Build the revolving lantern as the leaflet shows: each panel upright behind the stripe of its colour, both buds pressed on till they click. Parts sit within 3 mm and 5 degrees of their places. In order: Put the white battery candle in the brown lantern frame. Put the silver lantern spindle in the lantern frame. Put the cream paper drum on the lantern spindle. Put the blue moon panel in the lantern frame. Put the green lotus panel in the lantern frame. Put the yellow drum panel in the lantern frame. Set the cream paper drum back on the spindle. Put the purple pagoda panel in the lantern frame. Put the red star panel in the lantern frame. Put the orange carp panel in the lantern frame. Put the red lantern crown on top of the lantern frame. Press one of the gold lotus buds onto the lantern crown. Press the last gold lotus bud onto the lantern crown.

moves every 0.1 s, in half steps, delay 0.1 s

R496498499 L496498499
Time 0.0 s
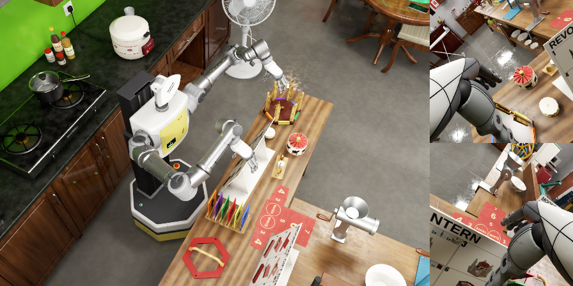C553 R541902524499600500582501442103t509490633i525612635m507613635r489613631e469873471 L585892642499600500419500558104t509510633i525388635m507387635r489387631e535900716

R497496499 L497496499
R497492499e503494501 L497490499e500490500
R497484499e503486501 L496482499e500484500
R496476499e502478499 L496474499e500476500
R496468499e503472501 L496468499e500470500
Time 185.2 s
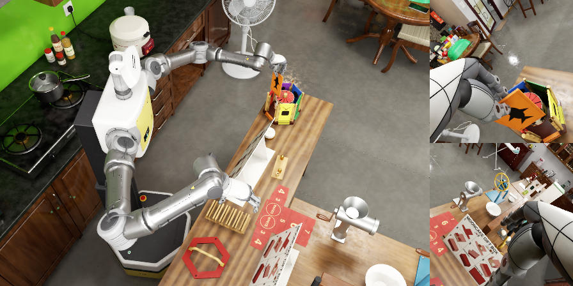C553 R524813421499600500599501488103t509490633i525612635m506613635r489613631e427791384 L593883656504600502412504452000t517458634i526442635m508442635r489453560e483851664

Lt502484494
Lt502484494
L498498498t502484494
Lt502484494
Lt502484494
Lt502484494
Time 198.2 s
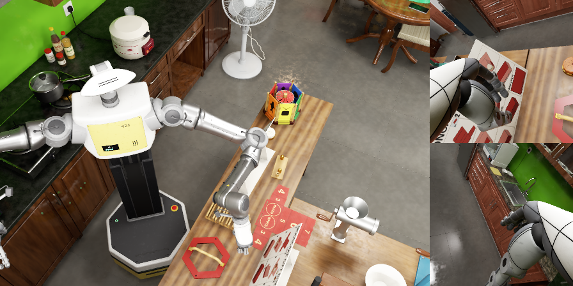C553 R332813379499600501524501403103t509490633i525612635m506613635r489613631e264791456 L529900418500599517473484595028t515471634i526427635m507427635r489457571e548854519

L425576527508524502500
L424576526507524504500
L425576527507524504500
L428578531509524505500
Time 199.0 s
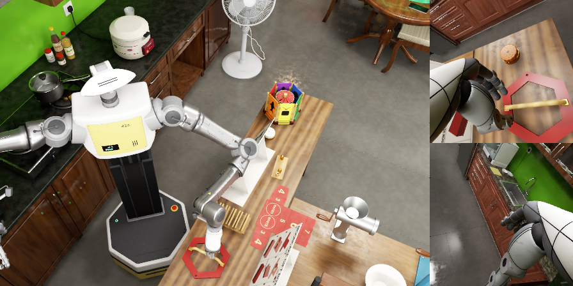C553 R332813379499600501524501403103t509490633i525612635m506613635r489613631e264791456 L499933429504596528508472596036t514476634i526423635m507423635r489457571e538872519

L481562510501508503500
L495536504
hold
hold
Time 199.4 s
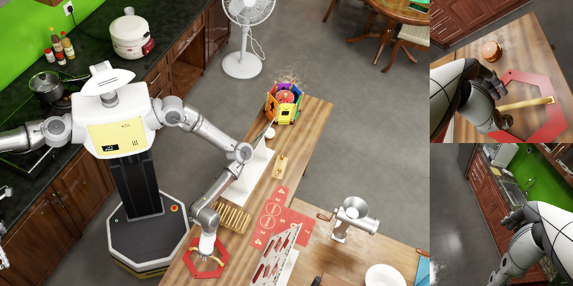C553 R332814379499600501524501403103t509490633i525612635m506613635r489613631e264791456 L494945431504596529514470594036t514476634i526423635m507423635r489457571e534878520

L501498503
hold
hold
L505524503500498500500
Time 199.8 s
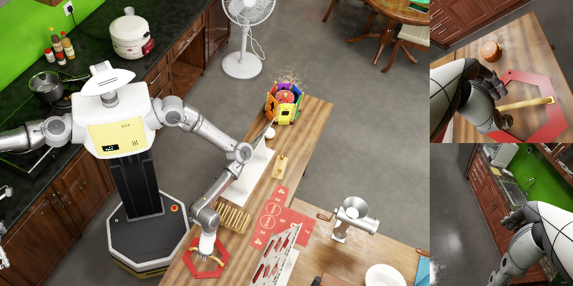C553 R332813379499600501524501403103t509490633i525612635m506613635r489613631e264791456 L494946431504596529514471595036t514476634i526423635m507423635r489457571e534878520

L510550503
L508564502500498500500
L503564502500498500500
L503556504
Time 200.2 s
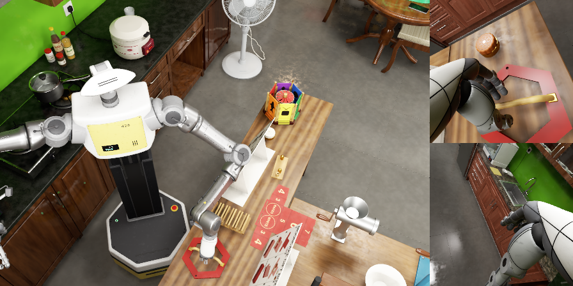C553 R332813379499600501524501403103t509490633i525612635m506613635r489613631e264791456 L495956431504595530513470595036t514476634i526423635m507423635r489457571e531881520

L501542503
L501522503
hold
hold
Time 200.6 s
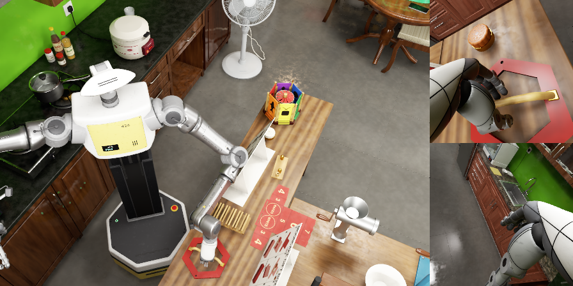C553 R332814379499600501524501403103t509490633i525612635m506613635r489613631e264791456 L495963431503595530513470595036t514476634i526423635m507423635r489457571e528885520

hold
hold
hold
L502498501
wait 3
Lt501495500i500503500m500504500
Lt501494500i500505500m500505500
Lt501494500i500505500m500505500
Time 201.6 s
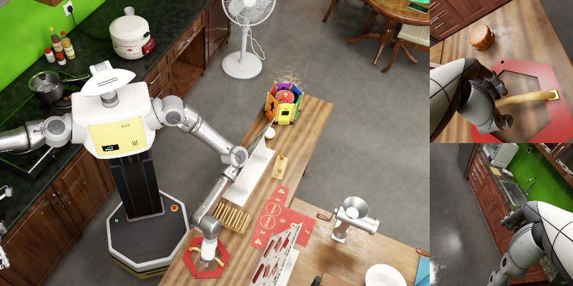C553 R332813379499600501524501403103t509490633i525612635m506613635r489613631e264791456 L495963431504595529513470595035t514475634i526424635m507424635r489457571e528885520

Lt501496500i500505500m500505500
Lt501496500i500505500m500505500
Li500505500m500505500
Lt501496500i500505500m500505500
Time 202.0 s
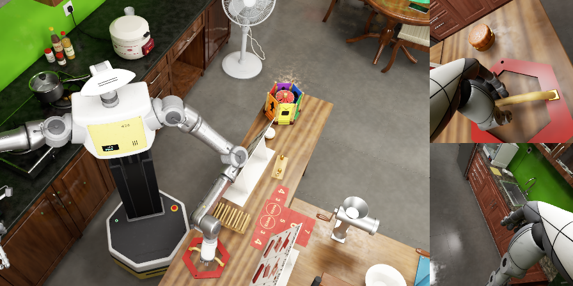C553 R332813379499600501524501403103t509490633i525612635m506613635r489613631e264791456 L495963431504595529513470595021t515468634i526431635m507431635r489457571e528885520

Lt501496500i500505500m500505500
Lt501496500i500505500m500506500
Lt501496500i500505500m500506500
Lt501496500i500505500m500506500
